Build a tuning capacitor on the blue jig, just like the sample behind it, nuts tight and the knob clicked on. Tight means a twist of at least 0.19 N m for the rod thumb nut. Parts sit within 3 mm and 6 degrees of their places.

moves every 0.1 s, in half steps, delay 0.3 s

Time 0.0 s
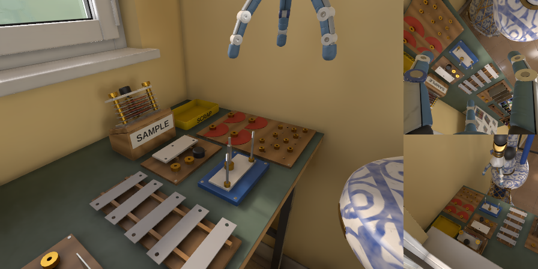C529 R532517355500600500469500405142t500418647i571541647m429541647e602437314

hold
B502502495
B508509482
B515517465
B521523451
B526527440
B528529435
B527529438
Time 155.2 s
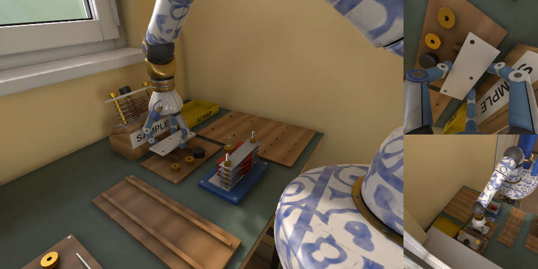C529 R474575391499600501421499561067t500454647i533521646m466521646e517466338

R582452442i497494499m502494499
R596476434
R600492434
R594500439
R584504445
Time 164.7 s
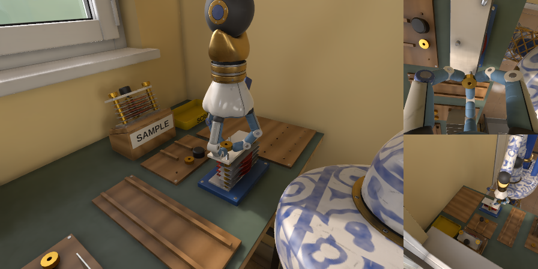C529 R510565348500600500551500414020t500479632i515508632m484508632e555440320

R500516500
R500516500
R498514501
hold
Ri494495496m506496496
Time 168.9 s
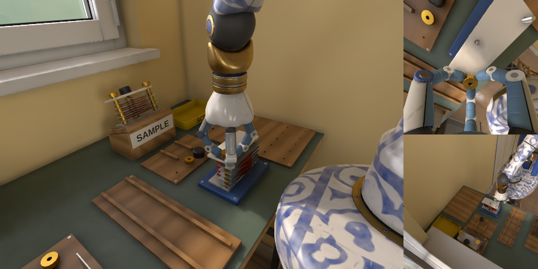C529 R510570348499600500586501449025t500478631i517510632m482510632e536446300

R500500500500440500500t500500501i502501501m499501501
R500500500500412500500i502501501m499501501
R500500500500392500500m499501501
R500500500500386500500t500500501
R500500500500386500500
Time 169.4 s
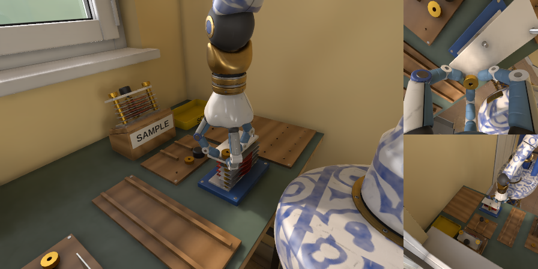C529 R510570347500600500598500479031t500476632i520511632m480511632e538444304

R498498501500384500500
R498498501500384500500
R500500500500384500500
R500500500500382500500
R501500502500382500500
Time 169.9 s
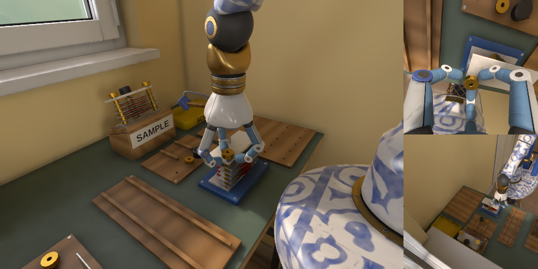C529 R510570347500600500564500577032t500475633i521512632m479512632e543443310

R501500502500384500500
R500498500500386500500
R500498500500384500500
R502500499500386500500
R500500500500382500500
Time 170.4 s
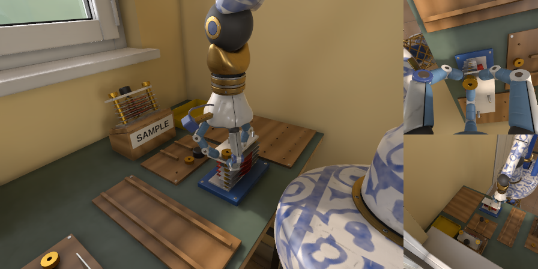C529 R511570347500600501449499586032t500475633i521512632m479512632e546442315

R500500500500384500500
R500500500500384500500
R500500500499384498500
R500500500500382500500
R500500500500384500500
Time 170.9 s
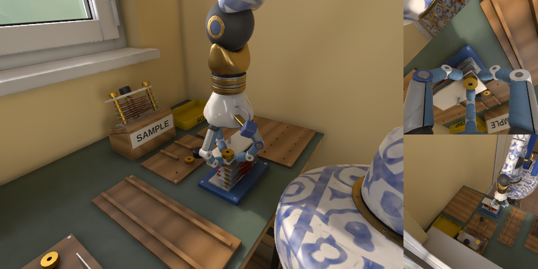C529 R511570348499600500400499504032t500475633i521512632m479512632e549441318

R500498500500384500500e502500503
R500498500500382500500
R500500500500382500500
R502500499500384500500
R500498500500388500500t500503500i499499500m501499500
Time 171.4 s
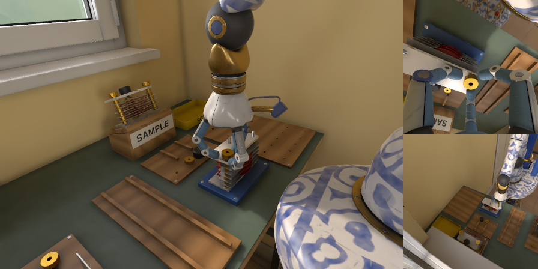C529 R510570348500600500453499412032t500475633i521512632m479512632e550441320

R500494500501412502500t500505500i496498500m504498500
R501492502501444502500t500505500
R503494501500472500500t500504500i496498500m504498500
Rt500503500i496498500m504498500
Rt500498499i496498500m499500500
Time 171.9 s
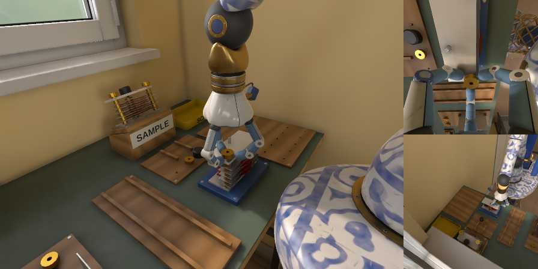C529 R510569348499600500548500412025t500480633i518511632m482511632e552441322

Rt500500499i499499499m502499499
R500500500500504500500t500504497i495497496m506497496
R497500499500530500500t500506497i493496495m509496495
R500500500500560500500
R500498500500588500500m507495496
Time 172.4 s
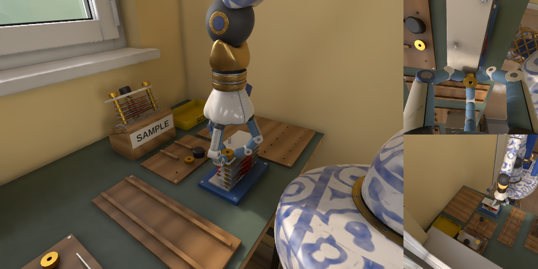C529 R510569348500600500551500414023t500480632i516509632m482510633e552441322

R500498500500608500500t500505497i491496495m507494495
R500498500500614500500t500506496i490496494m508493494
R500498500500616500500t500507496m509493494
R498498501500618500500
R498498501500618500500
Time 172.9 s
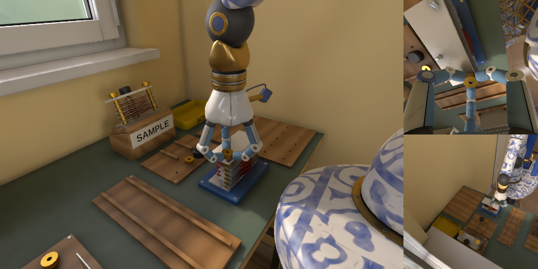C529 R510569348500600500480500402020t500481632i516508632m484510632e551441320

R498498501500618500500
R500498500500616500500
R500498500498618501500
R500498500498618501500
R500498500500618500500
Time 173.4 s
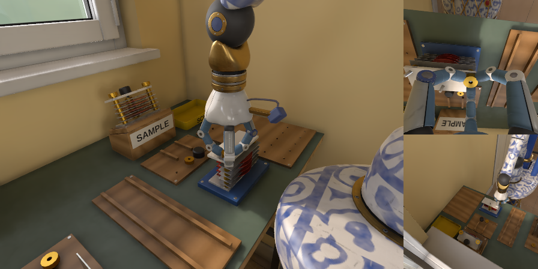C529 R511569348500600501401500485020t500481632i516509632m485509632e550441318

R500498500500616500500e489502485
R500498500500616500500
R500498500500616500500
R500498500498616501500
R500498500498616501500
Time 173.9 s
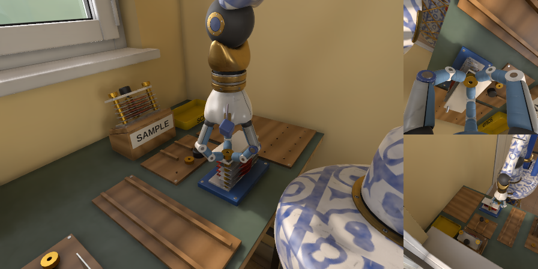C529 R511569347500600500435500576020t500481632i516509632m484509632e547441315

R500498500500618500500
R500498500500618500500
R500498500500616500500
R500498500500618500500
R500498500500616500500e484504477
